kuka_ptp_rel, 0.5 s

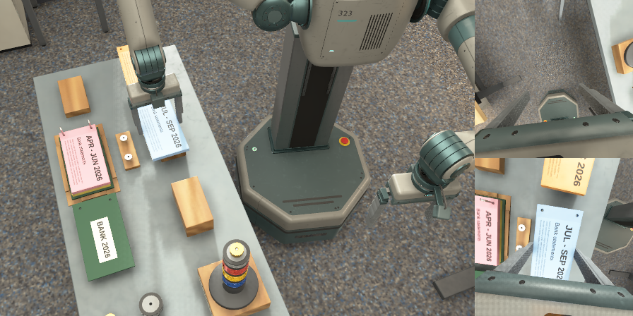R joints 8 134 -60 137 98 -28 0, 219 -560 891, 0 1 -100, -25 97 1, 105. L joints 85 6 -62 79 79 -115 70, 639 -27 1026, 0 0 -100, 0 -100 0, 128. Torso joints 655. Base. Camera 1058 -482 1986, -54 10 -84, 12 99 4

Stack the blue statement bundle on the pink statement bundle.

R: PTP_REL {A1 6.54, A2 -3.32, A3 -1.12, A4 -12.94, A5 12.36, A6 -9.86, A7 -16.72}
R: GRIP(94.5)
L: PTP_REL {A1 0.02, A2 -0.09, A3 -0.04, A4 -0.18, A5 -0.04, A6 0.03, A7 -0.08}
